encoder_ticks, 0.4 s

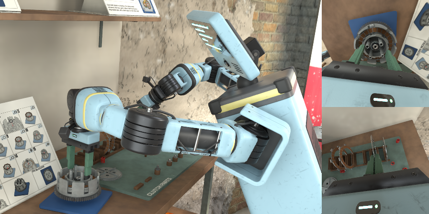R joints 137 39 -106 118 -123 76 -90, 578 -166 155, 70 -6 -71, -9 -100 -1, 1. L joints 135 55 -105 94 -80 89 113, 530 343 109, 0 0 -100, 96 -26 0, 61. Torso joints 405. Base. Camera -59 1377 602, 31 -92 -24, -94 -34 9
3608,2496,847,3386,650,2915,1025,1,3586,2675,851,3122,1143,3062,3328,61,405,0,0,2048

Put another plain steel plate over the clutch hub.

3652,2489,924,3456,739,2960,1091,0,3600,2666,900,3108,1205,3073,3294,53,405,0,0,2048
